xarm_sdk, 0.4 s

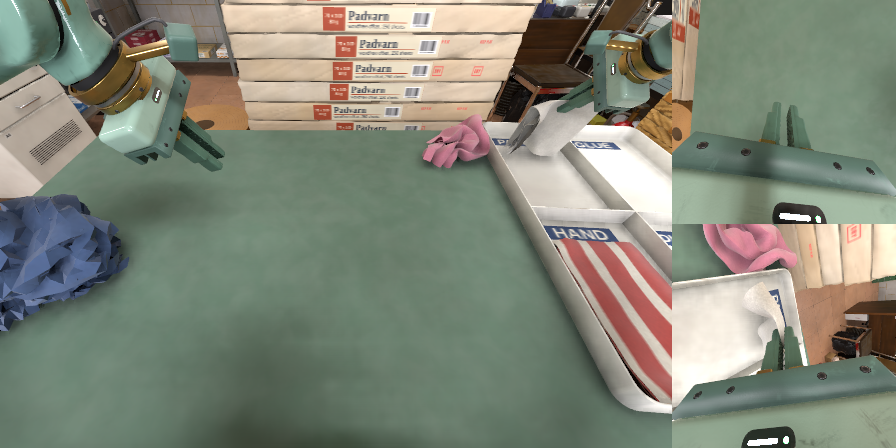R 770 -462 961, 61 9 -79, 79 -5 61, 4. L 552 176 983, 32 -34 -88, -94 0 -34, 10. Base. Head 0 48. Camera 221 1 1208, 67 0 -74, 0 -100 0
right.set_servo_cartesian([770.1, -462.1, 960.7, 142.1, -5.9, 91.0])
right.set_gripper_position(33)
left.set_servo_cartesian([551.8, 176.3, 982.7, -159.0, -18.6, -96.9])
left.set_gripper_position(81)
base.move(0.0, 0.0, 0.0)
head.move(0.1, 47.9)

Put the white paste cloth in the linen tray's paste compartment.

right.set_servo_cartesian([758.3, -460.9, 936.9, 141.5, -5.9, 91.1])
right.set_gripper_position(43)
left.set_servo_cartesian([551.2, 175.7, 983.2, -159.0, -18.6, -96.9])
base.move(-0.1, 0.0, 0.0)
head.move(0.0, 47.9)
